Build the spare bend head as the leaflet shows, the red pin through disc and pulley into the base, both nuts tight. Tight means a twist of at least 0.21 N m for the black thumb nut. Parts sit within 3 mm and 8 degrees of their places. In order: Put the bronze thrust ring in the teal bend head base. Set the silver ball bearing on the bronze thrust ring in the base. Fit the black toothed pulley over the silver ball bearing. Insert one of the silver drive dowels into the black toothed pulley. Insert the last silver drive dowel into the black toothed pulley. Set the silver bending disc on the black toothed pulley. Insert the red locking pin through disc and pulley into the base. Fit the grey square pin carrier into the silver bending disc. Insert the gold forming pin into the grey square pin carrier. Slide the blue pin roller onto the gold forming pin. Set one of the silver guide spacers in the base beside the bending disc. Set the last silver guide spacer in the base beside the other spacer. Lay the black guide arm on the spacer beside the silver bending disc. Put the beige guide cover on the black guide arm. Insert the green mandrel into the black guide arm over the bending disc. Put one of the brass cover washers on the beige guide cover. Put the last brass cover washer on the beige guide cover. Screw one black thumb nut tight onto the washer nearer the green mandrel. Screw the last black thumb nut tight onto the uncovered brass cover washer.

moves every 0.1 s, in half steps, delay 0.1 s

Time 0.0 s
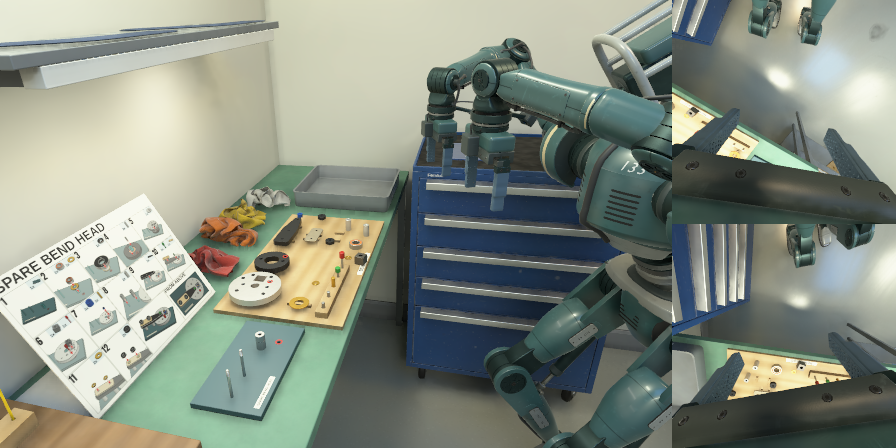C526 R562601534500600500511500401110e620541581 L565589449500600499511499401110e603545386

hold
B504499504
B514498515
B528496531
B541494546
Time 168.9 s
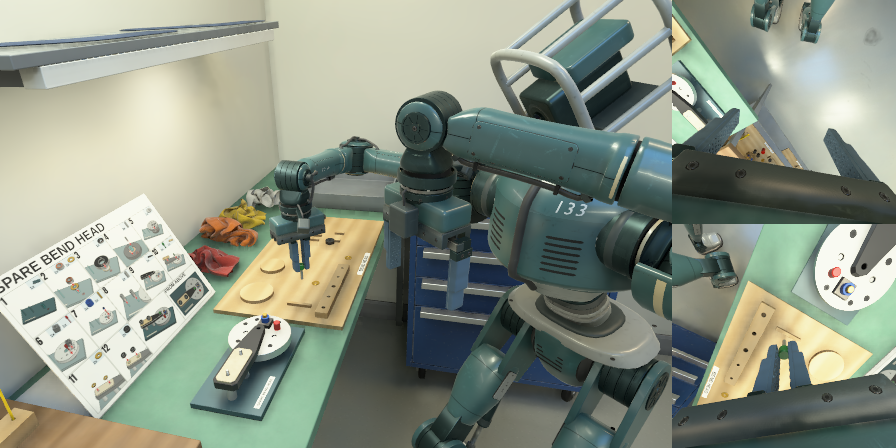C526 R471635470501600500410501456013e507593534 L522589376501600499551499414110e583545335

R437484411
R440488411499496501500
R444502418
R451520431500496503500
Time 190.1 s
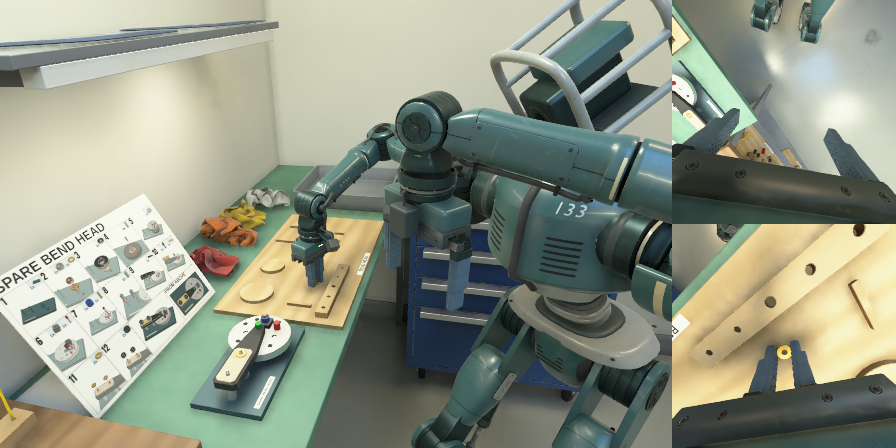C526 R479664501500600501434500425018e530588551 L522589376501600500551499414110e583546335

R481440454
R471454426
R464468407
R463476403
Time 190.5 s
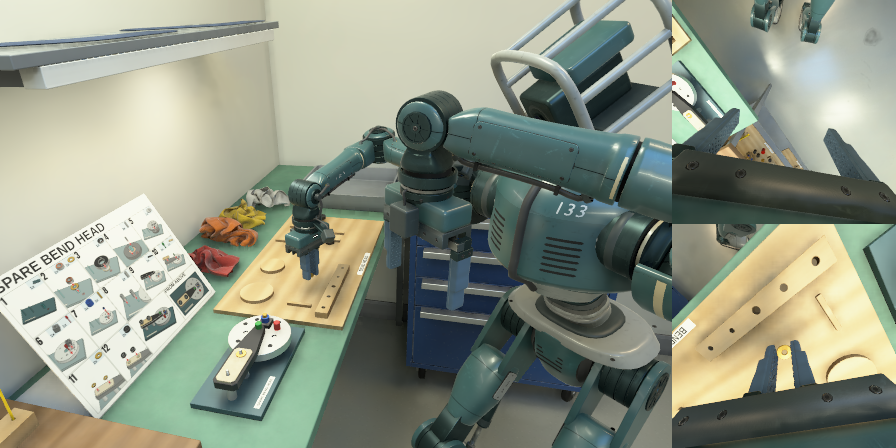C526 R476654492500600500434500425018e524590548 L522589376501600500551499414110e583546335

R465478401
R463478400
R462480401
R462480401e437508416
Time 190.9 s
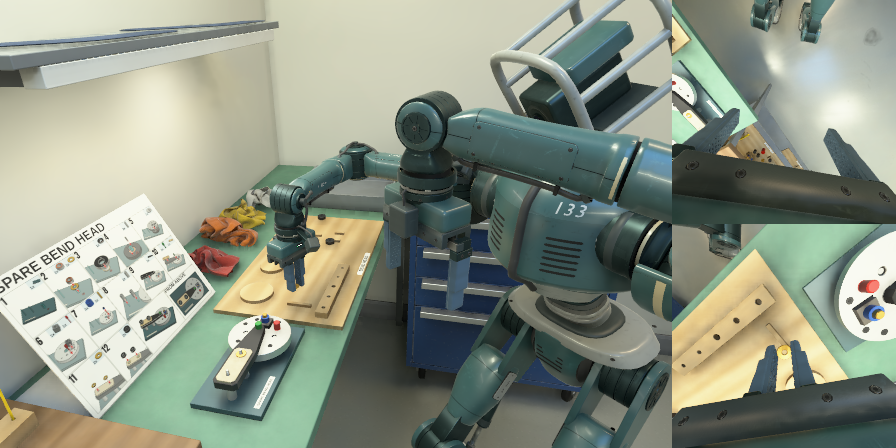C526 R468649472500600500434501425018e508597535 L522589376501600500551499414110e583546335

R462480401e443504411
R462480401
R463480400
R462480401
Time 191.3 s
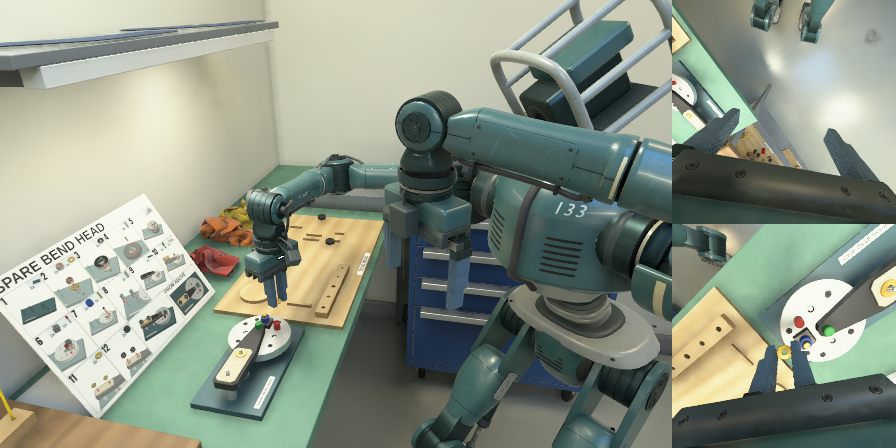C526 R459644451501600500434501425018e495598516 L522589376501600500551499414110e583546335

R463478400
R462480401
R462480401
R462482401
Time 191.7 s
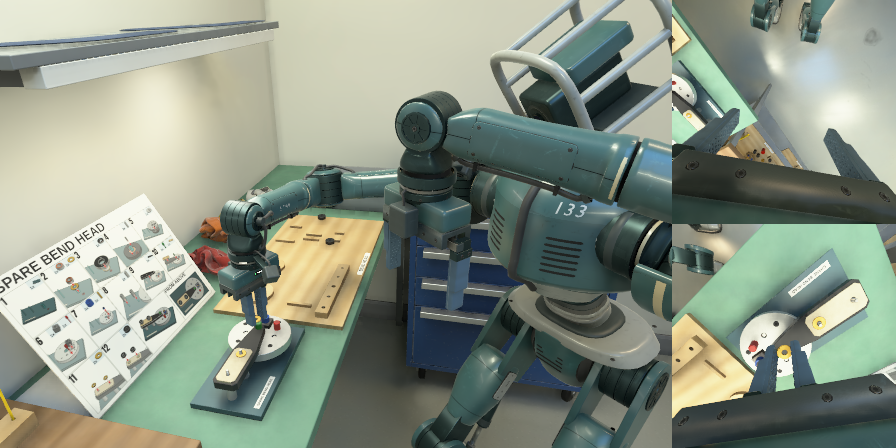C526 R452640430501600500434501425018e488597494 L522589376501600500551499414110e583546335

R463492406
R467506416
R476528443
R487544471
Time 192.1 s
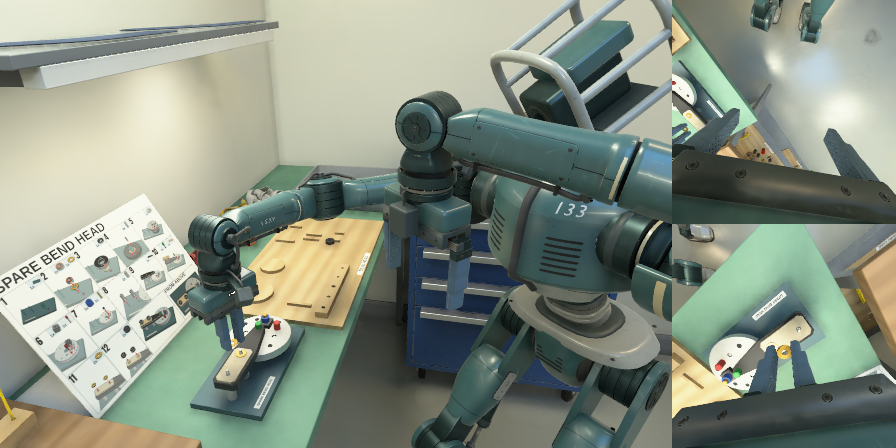C526 R444638411501600500434501425018e488594470 L522589376501600500551499414110e583546335

R495536491
R499516499499500501500
hold
hold
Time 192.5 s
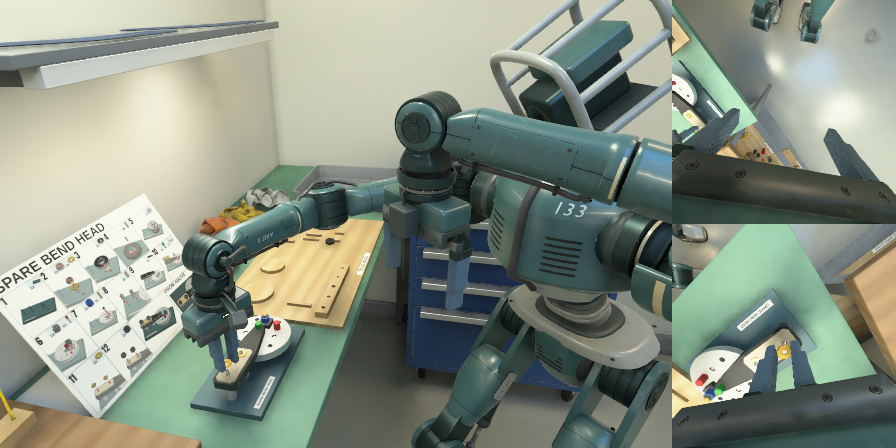C526 R443644407500600500434500425018e489596465 L522589376501600500551499414110e583546335

hold
R500502500
R500506500
R500510500
R500512500
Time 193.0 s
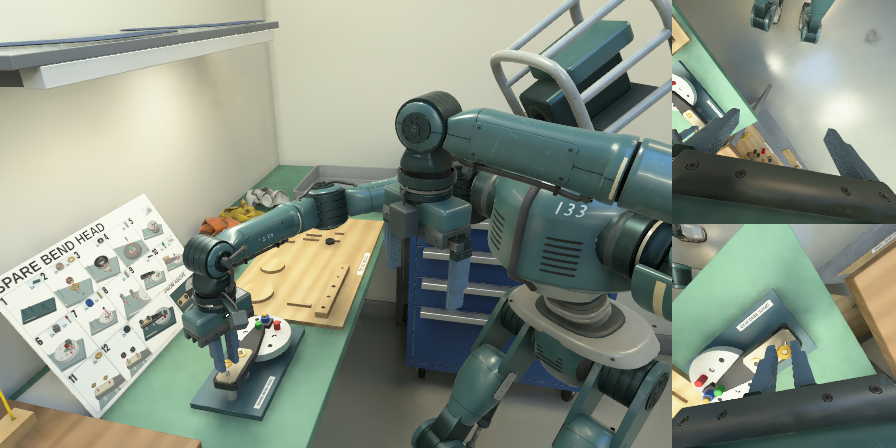C526 R443645407500600500434500425018e489596465 L522589376501600500551499414110e583546335

R500512500
R500510500
R499508499
R499506499
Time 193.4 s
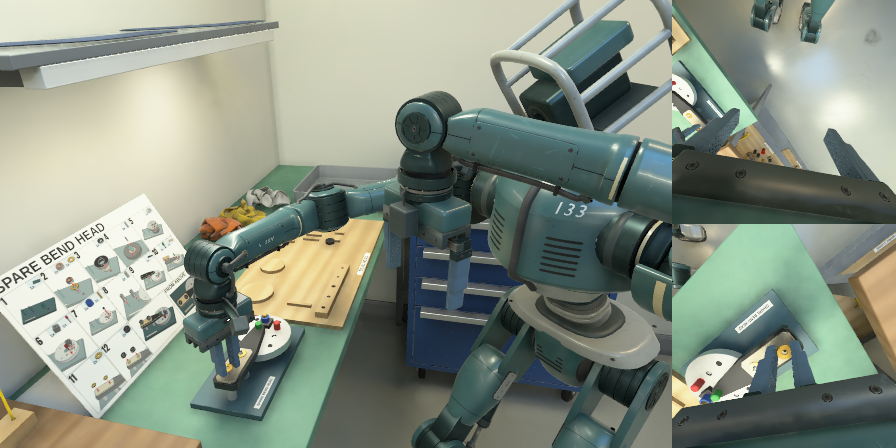C526 R443647407500600500434500425018e489597465 L522589376501600500551499414110e583546335

R500506500
R500508500
R500510500
R500510500
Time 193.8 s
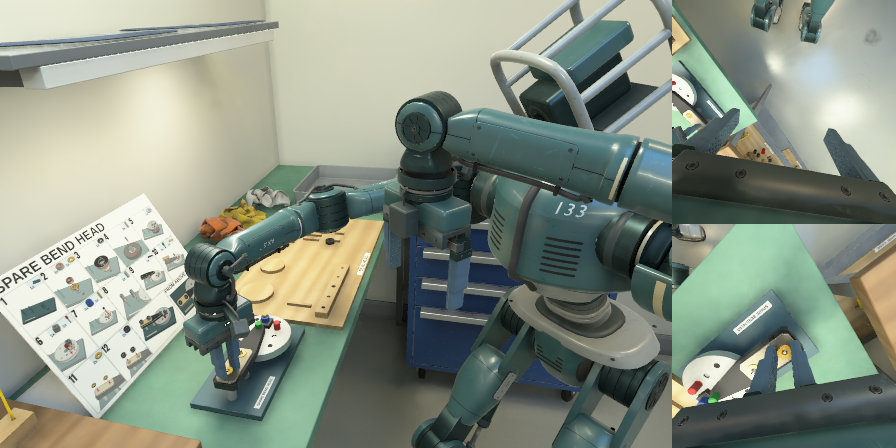C526 R442649407500600500434500425018e490598465 L522589376501600500551499414110e583546335

R500508500
R500506500
R500504500
R500504500
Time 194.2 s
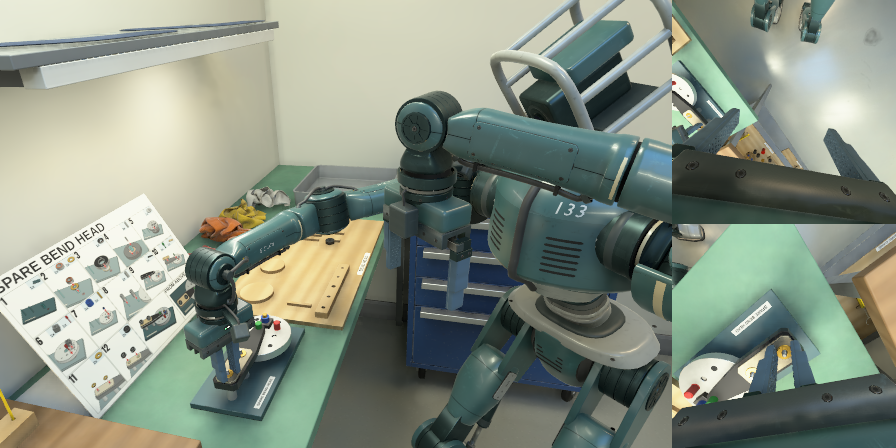C526 R442650407500600500434500425018e490599465 L522589376501600500551499414110e583546335

hold
hold
R500504500499500499510
hold
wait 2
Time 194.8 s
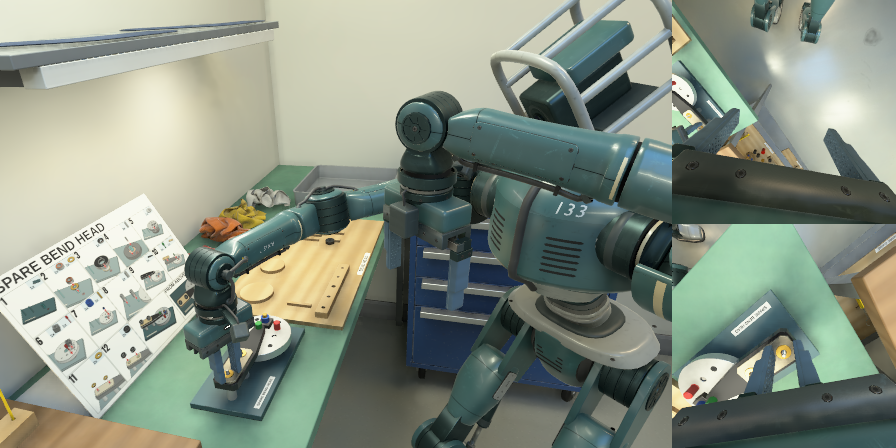C526 R442650407500600499434500425028e490599465 L522589376501600500551499414110e583546335

hold
hold
R501470504
R503438511500500500516
R507424537500504500500
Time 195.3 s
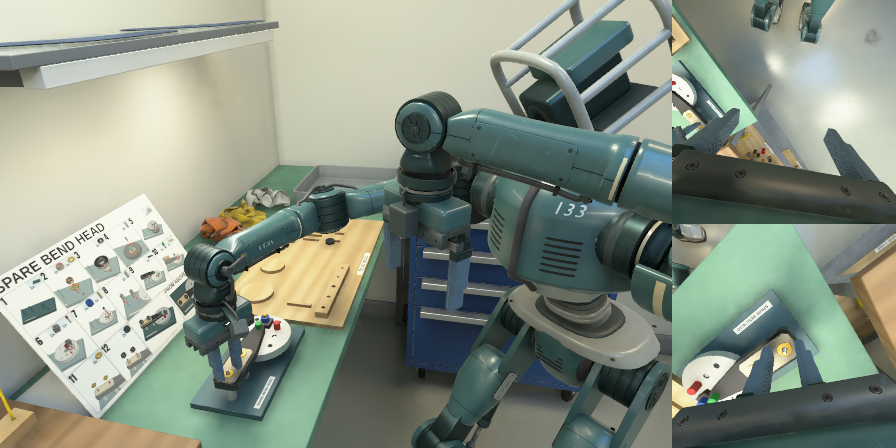C526 R442647407500600500434500425028e490598465 L522589376501600500551499414110e583546335

R515440571500508500500
R518470598500510500500
R522496611500512500500
R525510614501512499500
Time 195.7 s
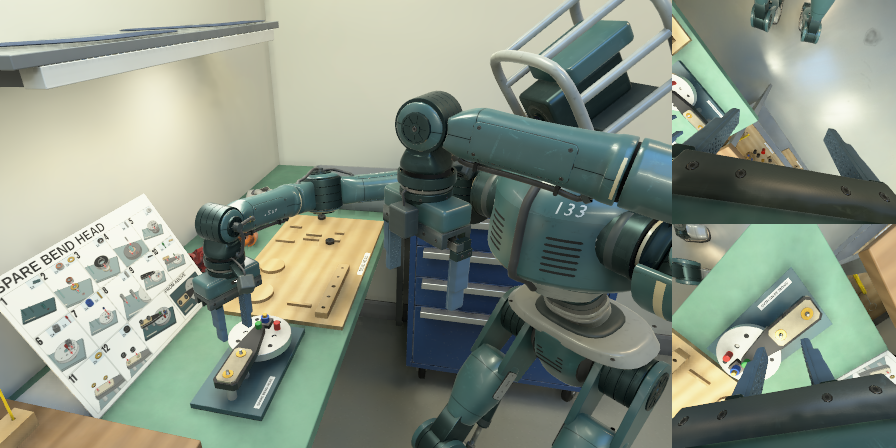C526 R446637423499600499430499428044e487594481 L522589376501600500551499414110e583546335

R524512615501512499500
R524512615500512497500
R525512617500512497500
R524510615501512499500
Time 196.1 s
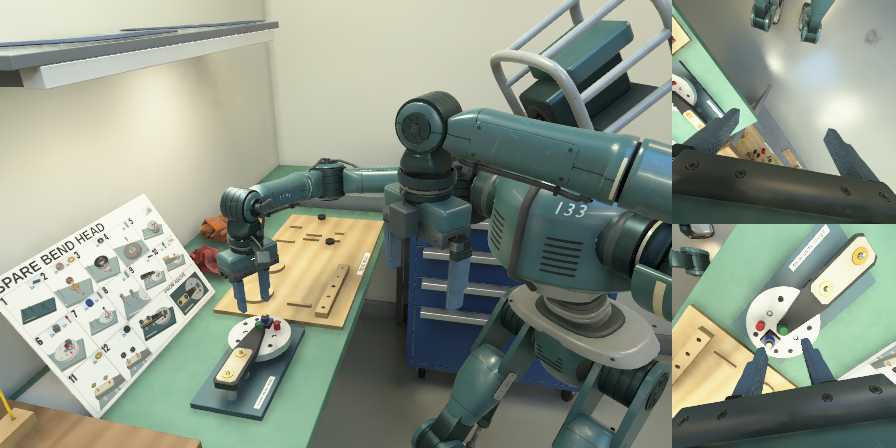C526 R451639446500600499424499435044e491597505 L522589376501600500551499414110e583546335

R524510615501512499500
R524510612499512499500
R524512615499512499500
R522512614501512499500
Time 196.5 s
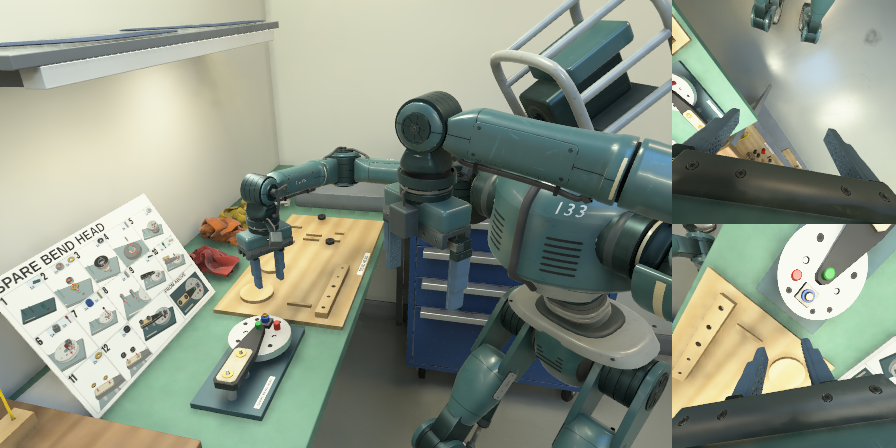C526 R456641470499600499419499441044e501596526 L522589376501600500551499414110e583546335

R524510612501512499500
R524510612501512499500
R524510615500512500500
R522510614500512500500
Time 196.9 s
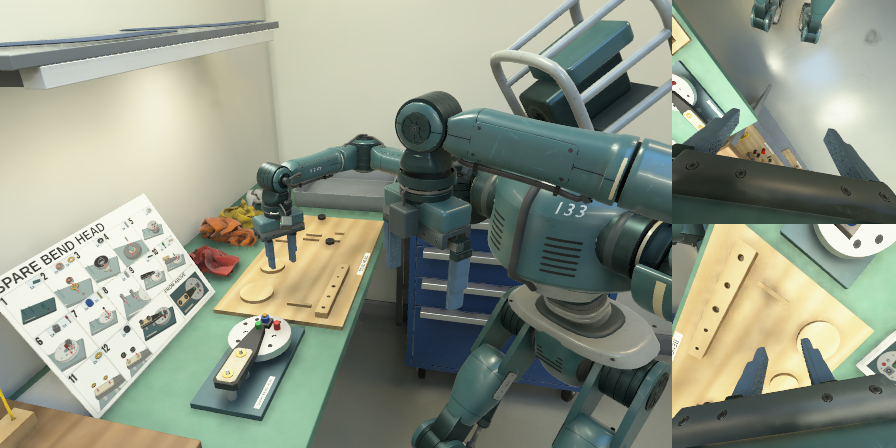C526 R461643494500600500414500449044e515593542 L522589376501600500551499414110e583546335

R524510612501512499500
R522510611501512499500
R522512614500512500500e566478532
R521510615500512500500e564484527
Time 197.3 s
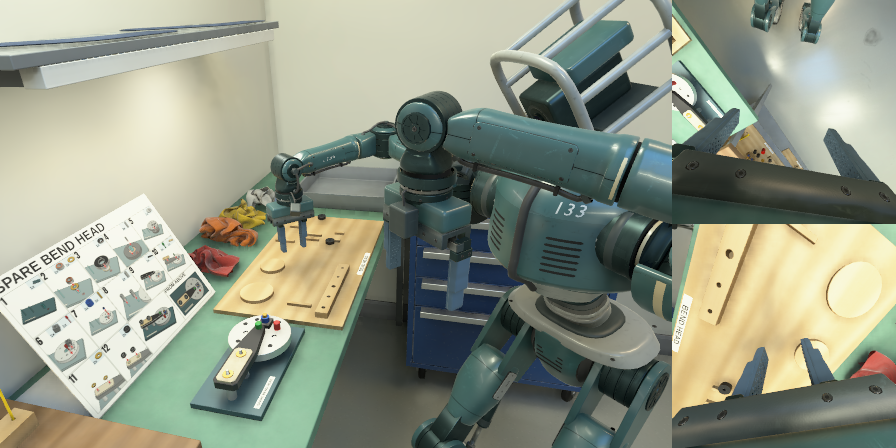C526 R467645517500600500410500456044e531587552 L522589376501600500551499414110e583546335

R522510614500512500500
R522510614500512500500
R522510614501512499500
R522510614501512499500
